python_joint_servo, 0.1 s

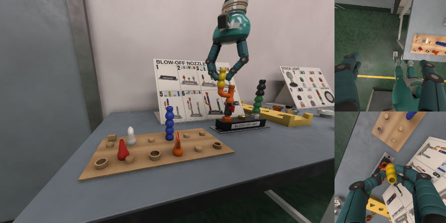R joints 104 83 -59 106 103 -99 13, 485 -285 182, 3 2 -100, 81 59 4, 14, tips 0 -15 145, 12 17 147, -12 14 147. L joints 142 77 -83 92 -60 110 -40, 464 245 338, 0 0 -100, 0 -100 0, 126, tips 0 75 145, 12 -74 147, -12 -74 147. Torso joints 407. Base. Head -16 15. Camera 189 -25 164, 93 -26 -26, -27 -96 0
right.servo_j([1.809, 1.450, -1.029, 1.846, 1.799, -1.732, 0.232])
right.gripper.move(0.014)
right.move_thumb(0.000, -0.015, 0.145)
right.move_index(0.012, 0.017, 0.147)
right.move_middle(-0.012, 0.014, 0.147)
left.servo_j([2.480, 1.346, -1.450, 1.609, -1.049, 1.911, -0.695])
left.gripper.move(0.126)
left.move_thumb(0.000, 0.075, 0.145)
left.move_index(0.012, -0.074, 0.147)
left.move_middle(-0.012, -0.074, 0.147)
torso.move(0.407)
base.move(0.000, 0.000, 0.000)
head.move(-0.273, 0.261)

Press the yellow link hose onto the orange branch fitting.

right.servo_j([1.797, 1.451, -1.031, 1.851, 1.791, -1.718, 0.231])
right.gripper.move(0.000)
right.move_thumb(0.000, 0.002, 0.138)
right.move_index(0.012, 0.001, 0.141)
right.move_middle(-0.012, 0.002, 0.142)
